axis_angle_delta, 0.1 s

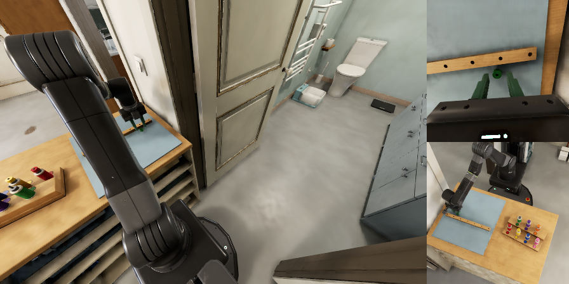R 590 -195 40, 0 1 -100, -5 -100 -1, 35. Base. Head -45 48. Camera -112 -57 576, 47 -47 -75, -71 -71 0

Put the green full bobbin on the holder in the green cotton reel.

position: -0.1 0.0 -0.4
base: 0.0 0.0 0.0
